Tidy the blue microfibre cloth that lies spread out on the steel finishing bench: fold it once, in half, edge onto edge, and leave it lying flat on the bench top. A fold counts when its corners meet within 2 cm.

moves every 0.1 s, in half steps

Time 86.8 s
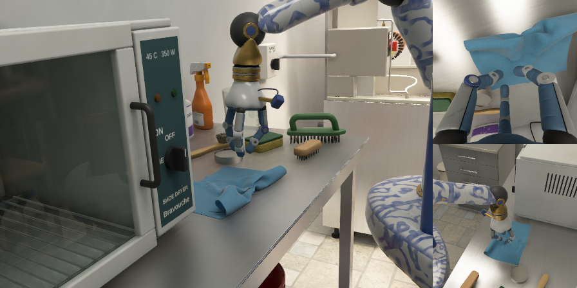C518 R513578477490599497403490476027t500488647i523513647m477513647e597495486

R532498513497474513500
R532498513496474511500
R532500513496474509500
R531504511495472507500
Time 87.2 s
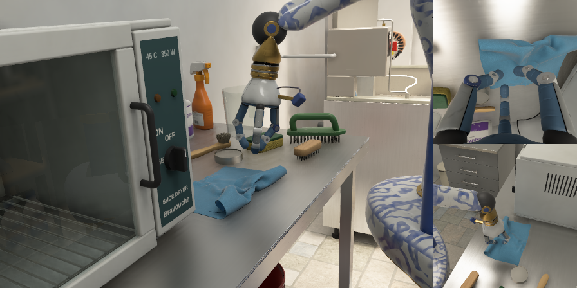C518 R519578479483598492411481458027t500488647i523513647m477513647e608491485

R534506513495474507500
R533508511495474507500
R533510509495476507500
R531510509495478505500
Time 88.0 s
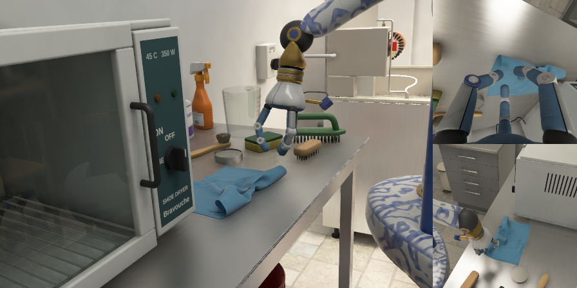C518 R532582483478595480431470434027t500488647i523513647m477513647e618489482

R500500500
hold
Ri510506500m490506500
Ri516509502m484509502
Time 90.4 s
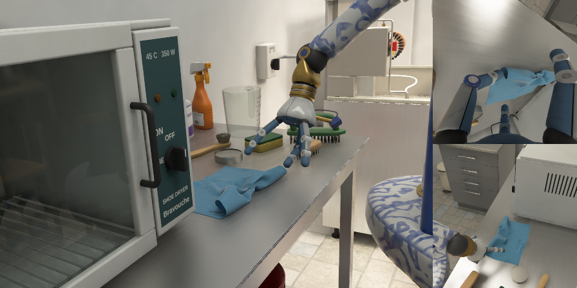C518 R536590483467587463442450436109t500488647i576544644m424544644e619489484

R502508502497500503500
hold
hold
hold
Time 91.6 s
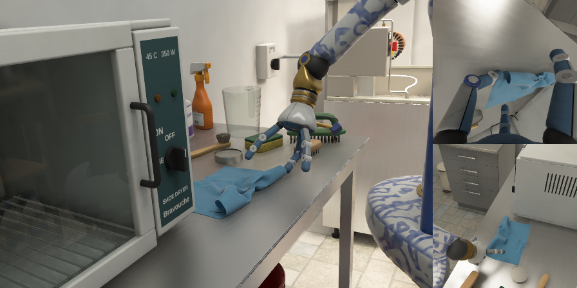C518 R536593483466586461443448436109t500488647i576544644m424544644e618489486

R500504500
R500504500
R500504500
R500504500
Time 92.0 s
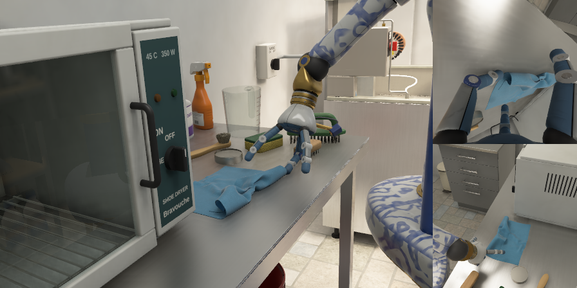C518 R536594483466586461443448436109t500489646i576544644m424544644e617489487

R500504500
R500500500t500501499
R500498500t500501498
hold
Rt500499501
Rt500498502
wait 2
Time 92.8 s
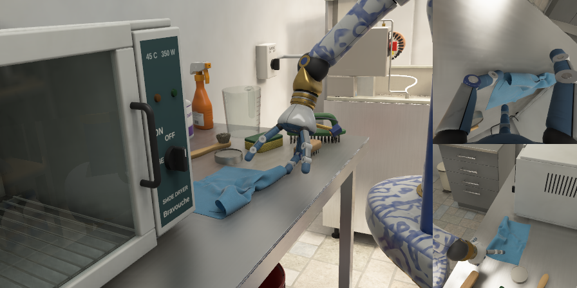C518 R536594483466586461443448436109t500489646i576544644m424544644e617489487

R502496500
R502490498
R499490496
R497494495
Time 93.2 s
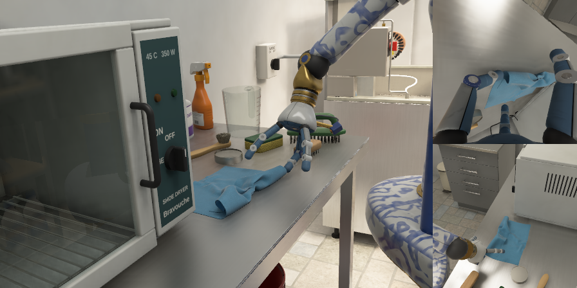C518 R536593483466586461443449436109t500489646i576544644m424544644e618489486

R491496490
R486498485
R486500483500502500500
R486500485
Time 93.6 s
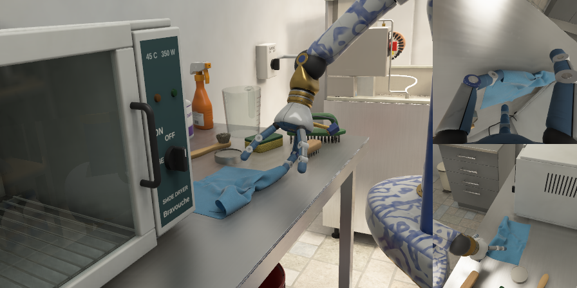C518 R533592480466586462442449436109t500489646i576544644m424544644e617489486

R486500485
R486500485
R488500484
R489500486
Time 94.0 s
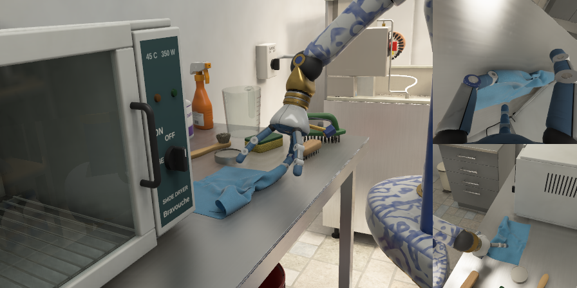C518 R530593476466586462442449436109t500489646i576544644m424544644e615490486

R489500488
R491500488
R494500491
hold
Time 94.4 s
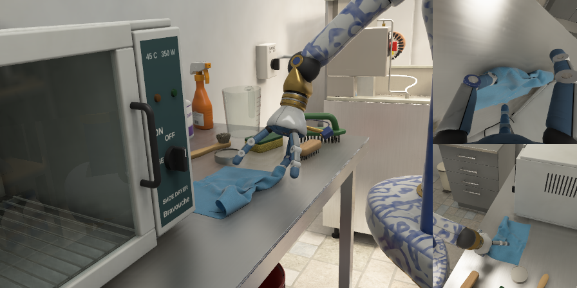C518 R528593474466586462442449436109t500489646i576544644m424544644e614490487

hold
hold
R497498503
R491496506
R490496509
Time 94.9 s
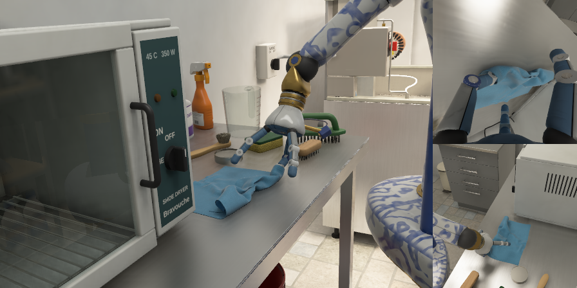C518 R527592475466586462443449436109t500489646i576544644m424544644e613490487

R490496509500498502500
R489498507
R487498507500500500500
R487498507
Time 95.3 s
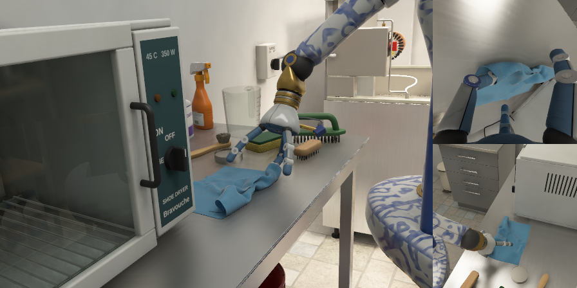C518 R525592477465586462443448436109t500489646i576544644m424544644e612491489

R489498507
hold
hold
hold
R500496498
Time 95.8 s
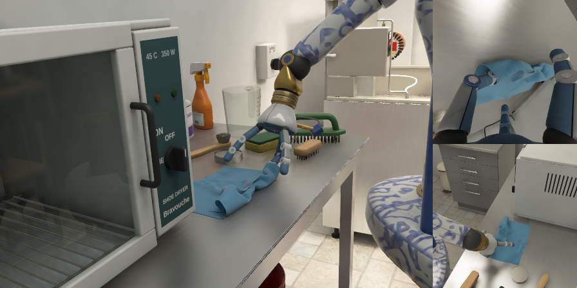C518 R524592478465586462443448436109t500489646i576544644m424544644e611491490

R499490496498500500500
R499486494497500503500
R499486496497500503500
R499486496497500503500
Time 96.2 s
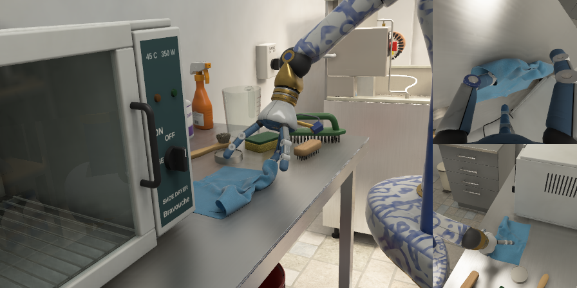C518 R523589477464585460444447437109t500489646i576544644m424544644e612491489

R497484497497500503500
R497484497497500503500
R497486497497500503500
R498486498497500503500
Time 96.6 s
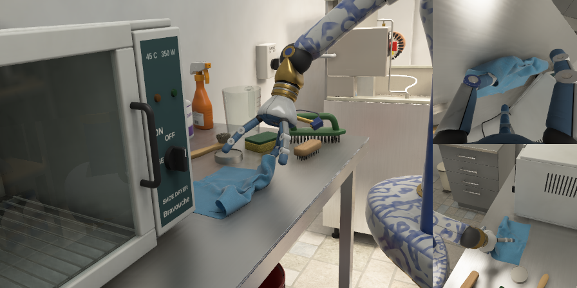C518 R523586476463583458445444438109t500489646i576544644m424544644e613490488

R496488499
hold
hold
R500498500
hold
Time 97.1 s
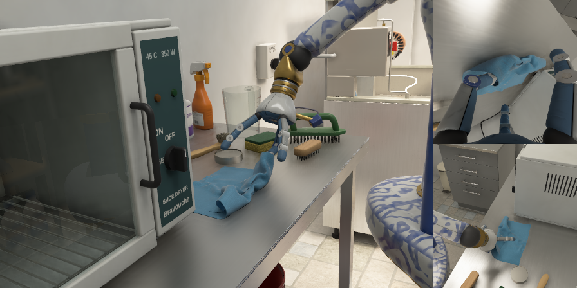C518 R522584476462582457445443439109t500489646i576544644m424544644e613490488

hold
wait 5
R508496498
R517494494
R521494491
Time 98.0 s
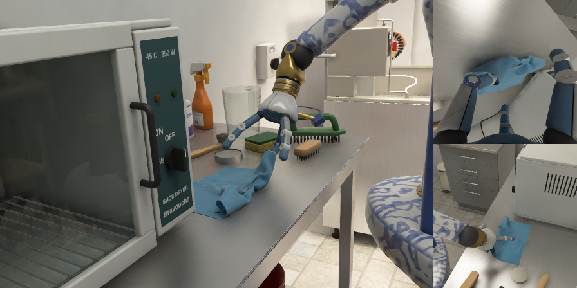C518 R524584475462582458445443439109t500489646i576544644m424544644e615490486

R522498491498500500500
R526500490
R530504489500500500500
R529512491
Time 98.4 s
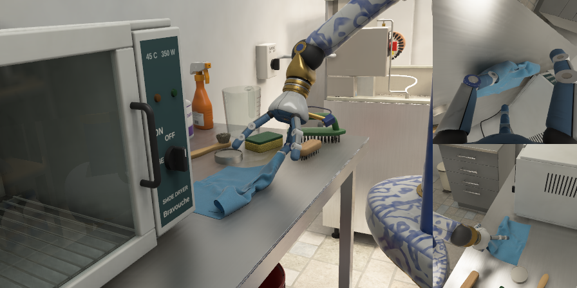C518 R529584473461582457445442439109t500489646i576544644m424544644e620489482

R521518495502500500500
R514520497502500498500
R510522498502500498500
R504522501502500498500
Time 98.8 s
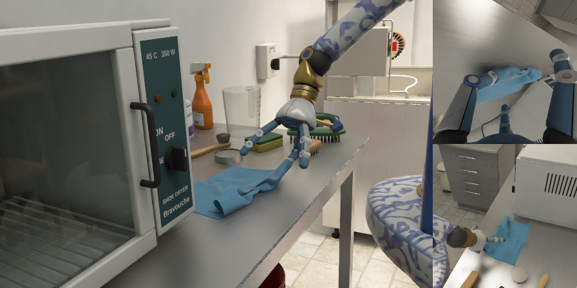C518 R533588472462582458445443439109t500489646i576544644m424544644e620488482

R502522502502500498500
R502518502
R500514502502500500500
R500508500
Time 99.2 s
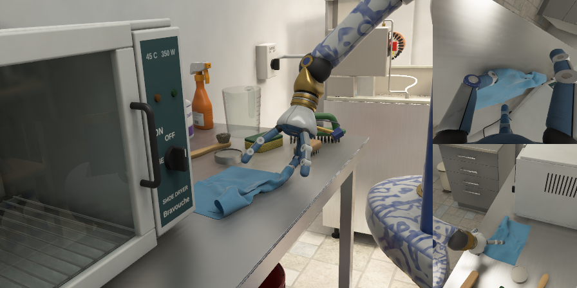C518 R533592472463583459444445438109t500489646i576544644m424544644e618489484

R500502500502500500500
hold
hold
hold
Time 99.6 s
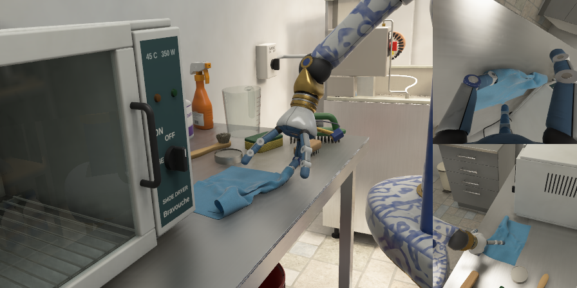C518 R533593472463584459444445438109t500489646i576544644m424544644e618489484

R506502509
R514504517
R522504524
R527500529
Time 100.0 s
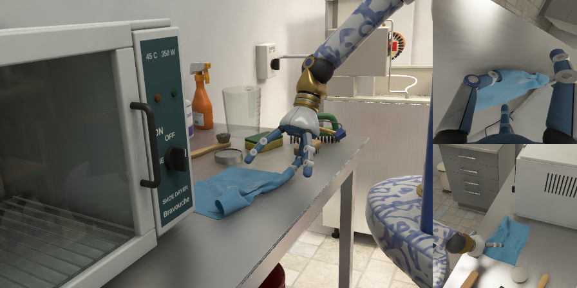C518 R535593475463584459444445438109t500489646i576544644m424544644e619489483

R528496531
R525492529503502497500
R517478521508508490500
R509464510511512487500
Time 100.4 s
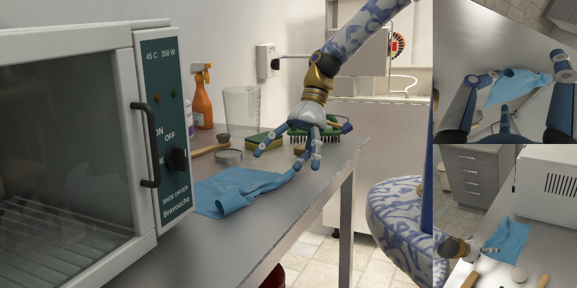C518 R541591481464586463441448438109t500489646i576544644m424544644e623488480

R502474502508508492500
R500490500
R500500500502500498500
R500500500
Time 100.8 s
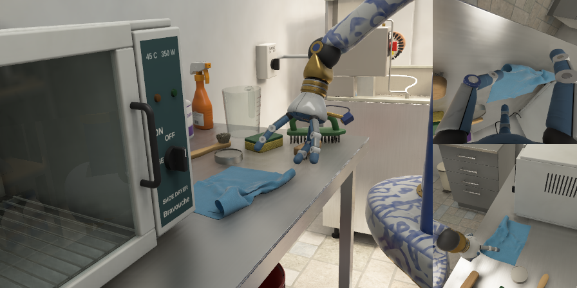C518 R542588482467588467437453438109t500489646i576544644m424544644e626488477

hold
R498498500500502500500t500485502i481489505m519489505
R490486492502508498500t500461501i472483503m529483503
R479474482505514493500t500455500i480488501m520488501
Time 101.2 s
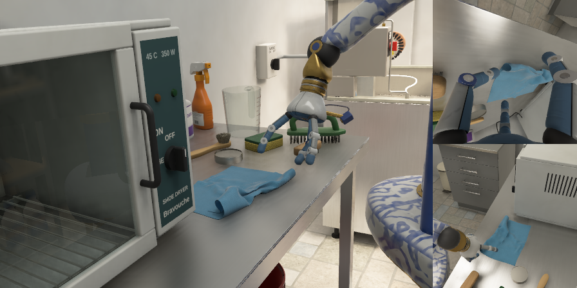C518 R541586481467589469435454440095t500473649i561535648m439535648e626488476

R472468478508520488500t500462498i497498498m503498498
R468468479508522488500t500473498i510506499m490506499
R468468479508522488500t500482500i514508500m486508500
R468470479508522488500t500481499i514509500m486509500
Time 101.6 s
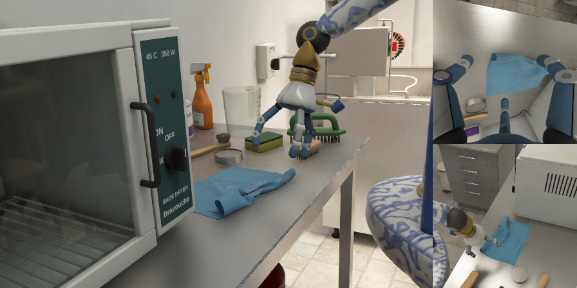C518 R534580477471593479422464448125t500430647i561535647m439535647e625488476

R468476479509524488500t500489500
R471482480509526486500
R472488484507526484500t500499500m499500500
R471492488503526485500
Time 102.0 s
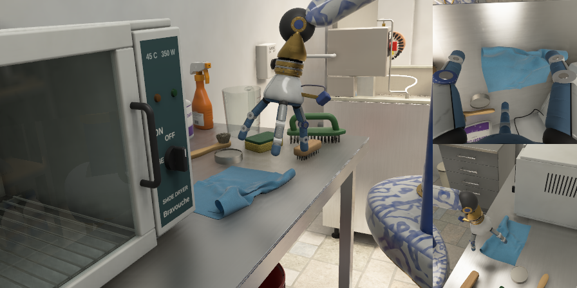C518 R528576473478597489411476462142t500418647i571541647m429541647e618489480

R471496488502528483500
R471498490502528483500
R471500490502528483500
R471500490502528481500
